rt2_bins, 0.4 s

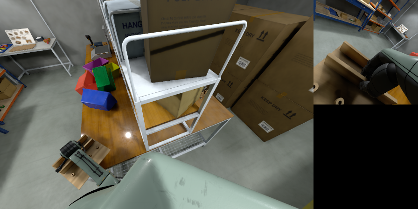R 662 -110 117, 0 0 -100, 99 -12 0, 5, tips 20 43 148, 31 67 149, 10 67 149, -13 52 68. Base. Head -69 49. Camera 59 -107 911, 24 -60 -76, -93 -36 -1

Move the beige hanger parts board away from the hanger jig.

0 128 100 126 127 127 168 255 128 128 128 128 128 128 128 128 128 128 128 128 128 128 128 128 128
